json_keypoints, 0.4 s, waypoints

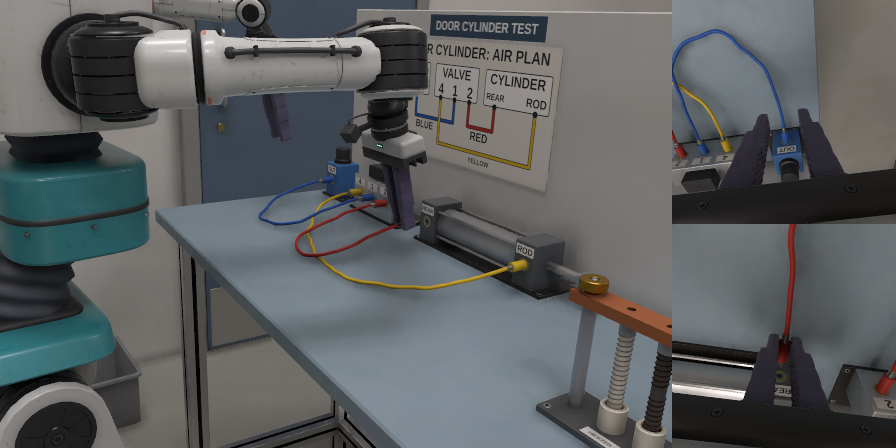R 589 -144 54, 24 -4 -97, 14 99 0, 14. L 571 231 158, 23 -3 -97, 15 99 0, 35. Base. Camera -211 -951 404, 59 75 -30, 79 -62 3
{"right": {"points": [560.7, -139.6, 171.0, 586.7, -160.9, 54.6, 591.6, -127.6, 54.4]}, "left": {"points": [543.5, 235.0, 275.0, 575.0, 258.0, 158.3, 567.0, 204.1, 158.2]}, "base": [0.0, 0.0, 0.000]}

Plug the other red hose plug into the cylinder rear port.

{"right": {"points": [564.1, -139.1, 168.3, 591.8, -153.8, 52.0, 594.8, -133.5, 52.0]}, "left": {"points": [543.0, 234.8, 275.0, 574.4, 257.8, 158.3, 566.4, 203.9, 158.3]}, "base": [0.3, 0.0, 0.000]}
